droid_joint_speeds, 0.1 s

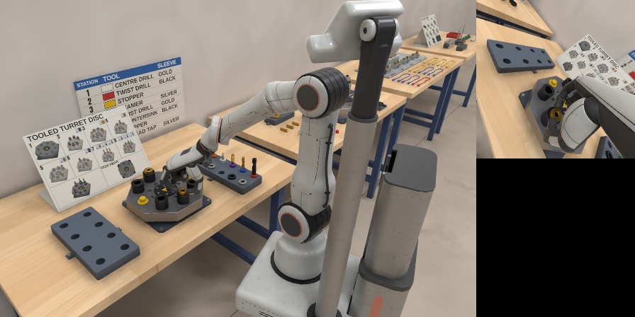R joints 20 -7 134 40 30 -82, 519 -70 98, 3 -3 -100, 97 26 2, 14, tips 28 43 155, 28 91 156, 9 64 89, -14 61 79, -31 60 72. Torso joints 449. Base. Camera -131 803 855, 39 -78 -50, -89 -45 1

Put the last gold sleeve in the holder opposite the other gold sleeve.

[-0.01, -0.01, -0.01, -0.02, 0.01, 0.03, 1.00, -0.010, -0.120, 0.050, 0.000, 0.120, 0.060, 0.000, 0.000, 0.000, 0.000, 0.000, 0.000, 0.000, 0.000, 0.000, 0.000, 0.000, 0.000, 0.00]
